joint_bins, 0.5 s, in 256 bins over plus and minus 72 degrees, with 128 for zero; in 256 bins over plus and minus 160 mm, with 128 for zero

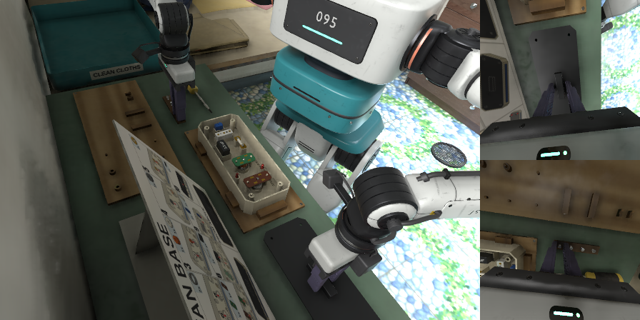R joints 74 65 -77 129 -96 93 -97, 346 -252 15, 0 0 -100, -33 -94 0, 17. L joints 94 56 -98 102 92 -85 -63, 460 286 22, 0 -1 -100, -94 33 0, 30. Torso joints 280. Base. Camera 765 289 583, -54 -40 -74, -67 74 9

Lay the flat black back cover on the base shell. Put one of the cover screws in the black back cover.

128 128 128 128 128 128 128 28 128 128 128 128 128 128 128 51 128 128 128 128
